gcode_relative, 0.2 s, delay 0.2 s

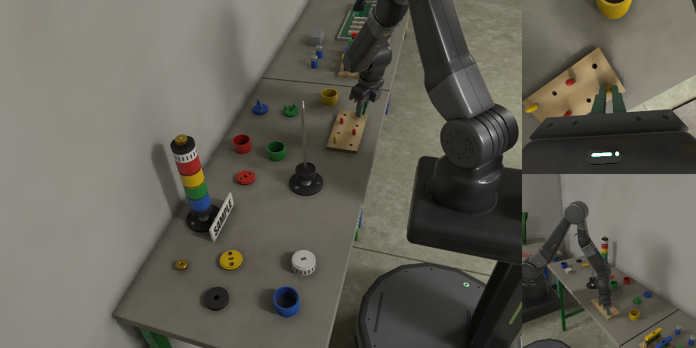R 370 -346 35, 15 -8 -99, -46 -89 0, 11. Base. Camera 200 856 911, 31 -66 -69, -94 -34 -10

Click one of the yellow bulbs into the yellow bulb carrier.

G91 G1 X0.2 Y-0.3 Z9.8 A0.0 B0.0 C0.0 S0.0
